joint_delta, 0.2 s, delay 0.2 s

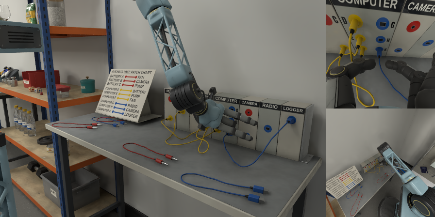R joints 36 78 -31 101 -32 -66 120, 538 -627 94, 73 -38 -57, -43 -90 5, 21, tips 0 -24 158, 30 125 157, 0 21 160, -30 124 157. Torso joints 791. Base. Camera -469 -713 412, 92 31 -24, 32 -95 -1

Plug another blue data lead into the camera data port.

R496496498514503492496501t500500500i500500500m500501500r500500500 B500500500
